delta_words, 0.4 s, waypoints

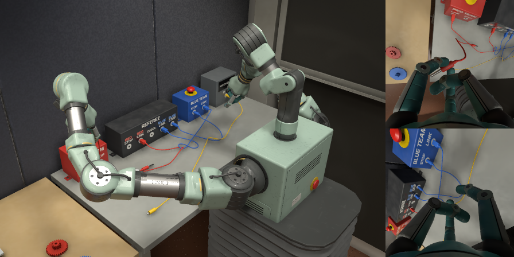R 161 857 1615, -36 87 35, 63 50 -59, 33, tips 0 28 102, 20 11 146, -19 12 147. L -331 730 1115, 1 94 34, 1 -34 94, 19, tips 0 -28 101, 12 -3 147, -12 -4 147. Base. Camera 1027, 0 53 85, 100 -1 0

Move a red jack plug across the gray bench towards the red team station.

R tipaway 0 close 1i499499499m500500500 L right 104 up 84 away 54 tipaway 13 ccw 11 tipleft 1 close 15t500500500i487501494m513502493 B500500500
